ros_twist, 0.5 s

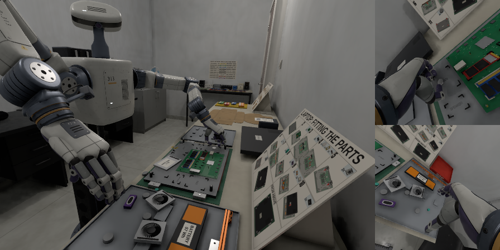R 414 -428 150, 0 0 -100, 100 0 0, 96, tips 15 -12 123, 21 106 124, 4 106 125, -13 107 122, -28 104 102. L 546 167 11, 2 0 -100, -100 7 -2, 15, tips 17 -26 107, 17 -68 108, 6 -43 75, -10 -40 66, -22 -39 60. Base. Camera 693 -665 380, -32 90 -30, 94 34 3

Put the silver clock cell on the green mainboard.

right_twist: {linear: {x: 0.000, y: 0.000, z: 0.000}, angular: {x: 0.00, y: 0.00, z: 0.00}}
right_gripper: {position: 0.096}
right_thumb: {thumb_x: 0.000, thumb_y: 0.000, thumb_z: 0.000}
right_index: {index_x: 0.000, index_y: 0.000, index_z: 0.000}
right_middle: {middle_x: 0.000, middle_y: 0.000, middle_z: 0.000}
right_ring: {ring_x: 0.000, ring_y: 0.000, ring_z: 0.000}
right_little: {little_x: 0.000, little_y: 0.000, little_z: 0.000}
left_twist: {linear: {x: 0.000, y: 0.000, z: -0.012}, angular: {x: 0.00, y: 0.00, z: 0.00}}
left_gripper: {position: 0.015}
left_thumb: {thumb_x: 0.000, thumb_y: 0.000, thumb_z: 0.000}
left_index: {index_x: 0.000, index_y: 0.000, index_z: 0.000}
left_middle: {middle_x: 0.000, middle_y: 0.000, middle_z: 0.000}
left_ring: {ring_x: 0.000, ring_y: 0.000, ring_z: 0.000}
left_little: {little_x: 0.000, little_y: 0.000, little_z: 0.000}
cmd_vel: {linear: {x: 0.000, y: 0.000}, angular: {z: 0.000}}
